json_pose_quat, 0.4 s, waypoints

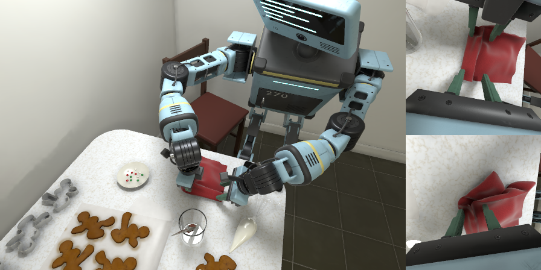R 598 -282 31, -19 -1 -98, -98 -2 19, 42. L 600 -169 36, -16 -54 -82, -98 -1 19, 40. Camera 1030 -128 722, -68 -19 -70, -30 95 4
{"right": {"position": [0.598, -0.282, 0.031], "rotation": [0.073, 0.711, -0.697, -0.065], "gripper": 0.042}, "left": {"position": [0.600, -0.169, 0.036], "rotation": [0.264, 0.699, -0.651, 0.134], "gripper": 0.040}}

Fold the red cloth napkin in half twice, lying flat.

{"right": {"position": [0.593, -0.275, 0.069], "rotation": [0.059, 0.688, -0.721, -0.051]}, "left": {"position": [0.594, -0.128, 0.090], "rotation": [0.260, 0.689, -0.658, 0.159]}}
